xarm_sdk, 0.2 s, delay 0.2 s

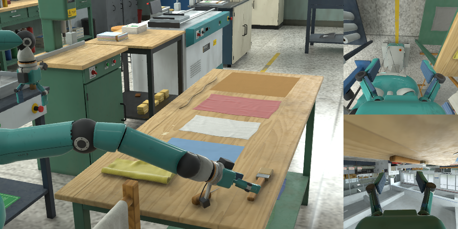R 417 -901 52, 67 -58 -47, 66 75 0, 75. L 510 -75 192, 0 0 -100, 0 -100 0, 96. Camera -875 -1189 730, 87 36 -33, 37 -93 -3
right.set_servo_cartesian([417.2, -901.1, 52.1, 179.8, 62.1, 138.8])
right.set_gripper_position(663)
left.set_servo_cartesian([510.0, -75.4, 192.4, 180.0, 0.1, -0.1])
left.set_gripper_position(850)

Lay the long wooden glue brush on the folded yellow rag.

right.set_servo_cartesian([423.8, -909.7, 23.4, 179.9, 62.0, 138.1])
right.set_gripper_position(645)
left.set_servo_cartesian([510.2, -75.2, 192.4, 180.0, 0.0, -0.1])
